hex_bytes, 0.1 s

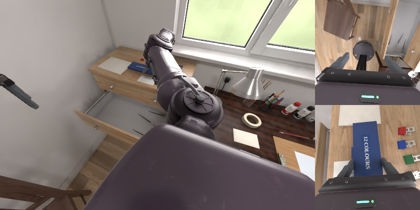R -81 498 768, -52 82 24, 40 -1 92, 85. L -332 217 125, 0 100 0, 40 0 92, 110. Camera 1485, 0 77 63, 100 0 0

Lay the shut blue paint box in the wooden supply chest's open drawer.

8697817B78008008005298017F8800800800800000
